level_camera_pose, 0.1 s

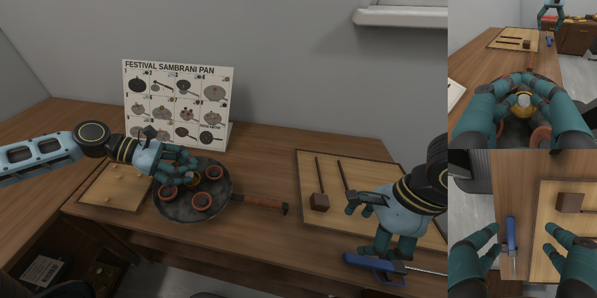R 300 387 142, 0 100 0, 17 0 99, 66, tips 19 -41 132, 19 41 131, -19 41 131, -19 -41 131. L -88 357 285, 90 43 -3, -3 0 -100, 0, tips 19 5 131, 19 -8 131, -19 -14 132, -19 20 131. Base. Head 12 45. Camera 492, 0 71 71, 100 0 0
R575597286500600500517500599066t500500500i500500500m500500500r500500500 L478589321590543497497500400000t500500500i500500500m500500500r500500500 B500500500 E500500

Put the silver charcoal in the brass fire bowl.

Rm500501500r500499500 L479592321590542497497500400000t500498499i500504499m500505498r500495499
